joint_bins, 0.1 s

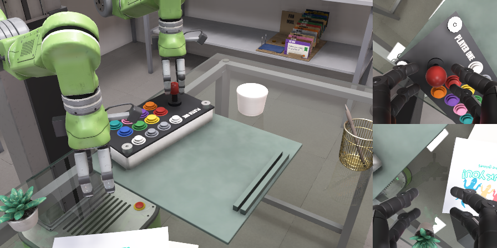R joints 12 -28 92 48 56 -143 87, 459 -280 115, 1 0 -100, 73 -68 1, 48, tips 18 -32 147, 18 32 147, -18 32 147, -18 -32 146. L joints -19 -56 96 72 121 146 -91, 360 101 112, 0 0 -100, 63 -78 0, 49, tips 19 32 147, 18 -32 147, -18 -32 147, -18 32 147. Torso joints 646. Base. Camera 871 -600 551, -47 69 -55, 84 55 -2

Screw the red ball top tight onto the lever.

128 128 128 128 128 128 128 96 128 128 128 128 128 128 128 128 128 128 128 128 131 136 128 125 117 141 114 98 128 128 128 128 128 128 128 128 128 128 128 128 128 128 128 128
